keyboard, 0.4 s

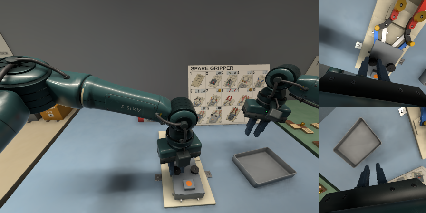R 336 334 343, 0 100 0, -96 0 27, 19. L 52 381 232, 2 100 -2, 98 -1 21, 23. Base. Camera 444, 0 54 84, 100 0 0

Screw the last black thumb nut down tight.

L> i1 e49 x23
